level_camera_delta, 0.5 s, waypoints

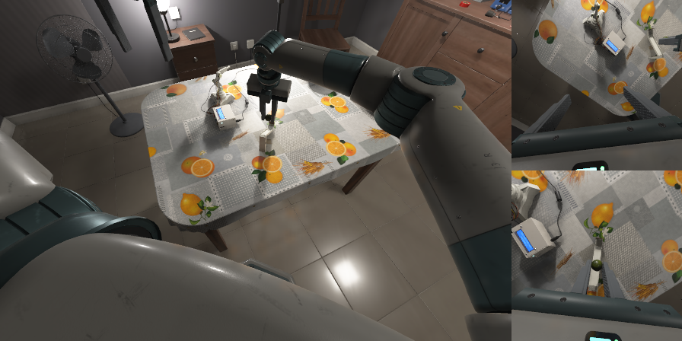R 48 497 565, 5 98 18, 95 1 -30, 26. L -301 264 567, 0 100 0, 93 0 -36, 128. Camera 617, 0 84 55, 100 0 0

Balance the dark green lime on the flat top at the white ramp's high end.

R479500435491500502498 L500500500500500500500
